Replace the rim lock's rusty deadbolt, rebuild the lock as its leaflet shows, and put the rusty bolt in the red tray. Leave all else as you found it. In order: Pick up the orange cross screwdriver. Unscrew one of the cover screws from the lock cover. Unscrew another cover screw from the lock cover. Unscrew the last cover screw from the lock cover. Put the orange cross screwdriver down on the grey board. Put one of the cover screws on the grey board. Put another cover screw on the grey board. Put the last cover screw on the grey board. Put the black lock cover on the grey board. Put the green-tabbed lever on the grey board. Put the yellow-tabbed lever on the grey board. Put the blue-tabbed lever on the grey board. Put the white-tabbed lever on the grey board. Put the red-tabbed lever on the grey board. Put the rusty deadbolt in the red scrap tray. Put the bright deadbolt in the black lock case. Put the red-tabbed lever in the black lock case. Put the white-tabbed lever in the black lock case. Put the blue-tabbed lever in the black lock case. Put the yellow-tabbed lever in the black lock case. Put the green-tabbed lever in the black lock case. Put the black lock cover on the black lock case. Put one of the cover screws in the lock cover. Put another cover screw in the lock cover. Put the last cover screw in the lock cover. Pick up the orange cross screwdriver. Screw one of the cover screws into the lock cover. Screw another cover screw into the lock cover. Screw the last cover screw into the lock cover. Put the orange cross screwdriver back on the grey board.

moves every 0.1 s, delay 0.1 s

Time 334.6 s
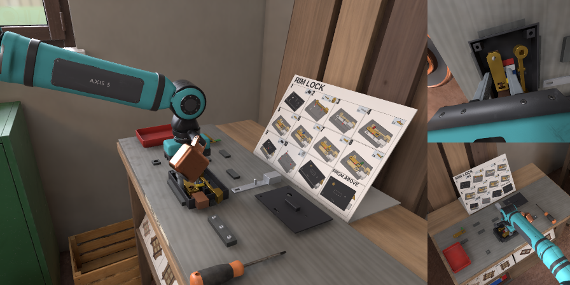C524 R482610428500600500590500543033

hold
hold
hold
hold
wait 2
R498502500500500500503
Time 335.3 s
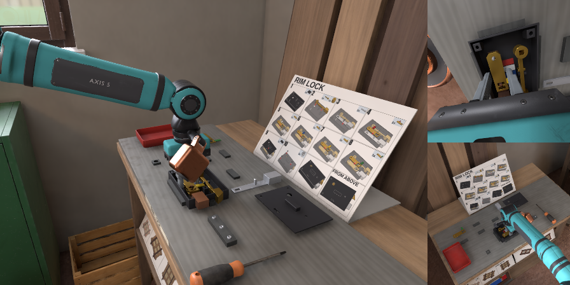C524 R482610428501600500590500543033

R498501499500500500494
R498501499500500501494
R498501499500500501494
R498501500500500501494
R498501499500500500494
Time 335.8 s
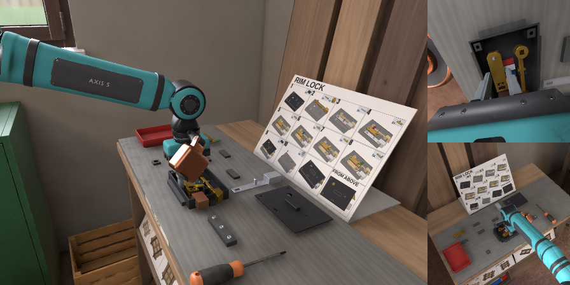C524 R482610428501600500590499543028

hold
hold
R498501500500500501494
hold
hold
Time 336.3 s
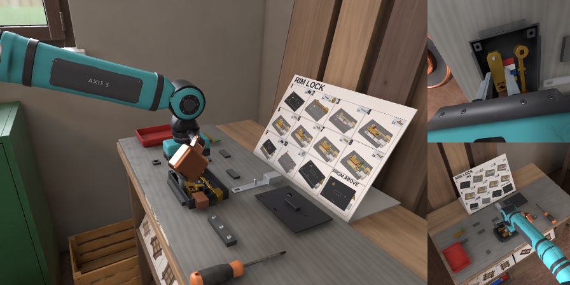C524 R482610428501600500590499543026

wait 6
R499500499
R499499499
R499497499
R499496499
R499495499
R499495499
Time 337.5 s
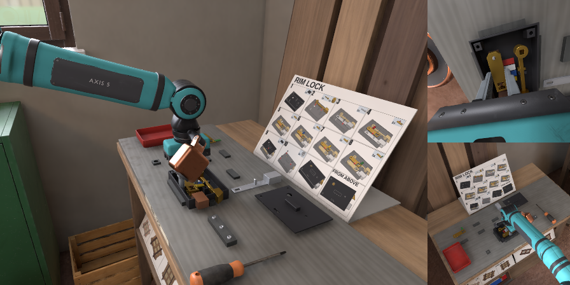C524 R482610428500600500590500543026

hold
hold
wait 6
R499497500
R499495500
R499494500
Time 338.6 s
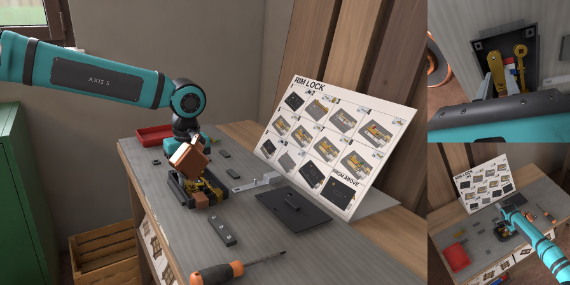C524 R482609428500600500590500543026

R499494499
R499495499
R499495500
R498495500
R498495500
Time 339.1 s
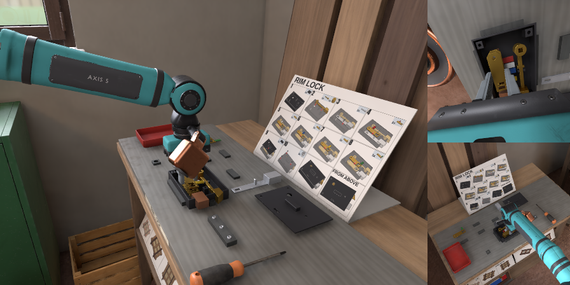C524 R482607428500600500590500543026

R499493500
R500492502
R502490506
R505490512
R511492523
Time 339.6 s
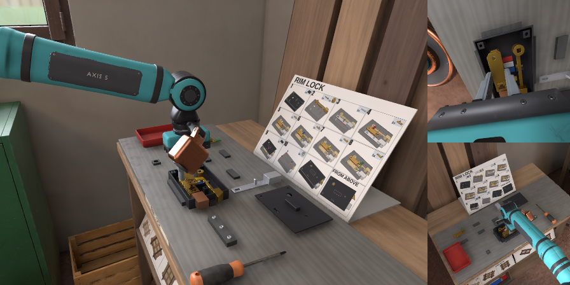C524 R482604429500600500590500543026

R517495534
R520497542
R522498544
R522498546
R524499546
